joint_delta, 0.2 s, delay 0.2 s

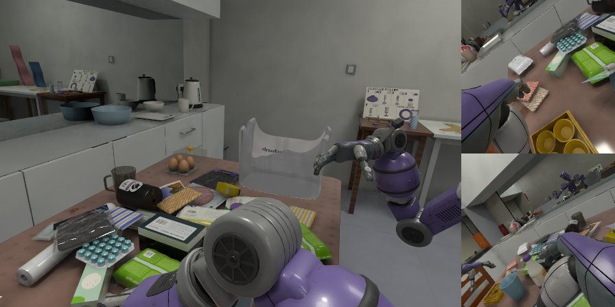R joints 60 15 3 138 -109 86 -120, 431 -31 217, -15 91 -38, 97 20 10, 96, tips 15 -12 123, 21 106 124, 4 106 125, -13 107 122. L joints 54 63 16 102 55 -92 16, 504 493 121, 0 0 -100, -97 -26 0, 96, tips 15 36 107, 21 -129 107, 4 -130 108, -13 -130 105. Torso joints 263. Base. Camera 302 670 465, 52 -79 -31, -83 -56 4

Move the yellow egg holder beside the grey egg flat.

L439463512500461547494500t500496504i500504504m500505504r500505504
